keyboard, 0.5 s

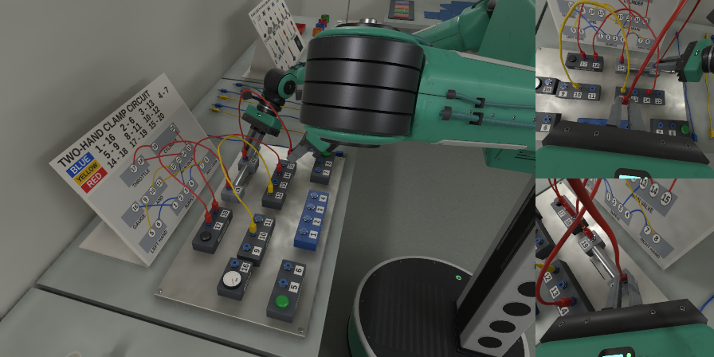R -60 613 846, -44 80 -41, -68 0 73, 12. L 58 500 674, -55 81 22, 37 0 93, 12. Base. Camera 684, 0 65 76, 100 1 0

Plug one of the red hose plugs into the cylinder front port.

R> f7 k1 j1 x12 L> x12
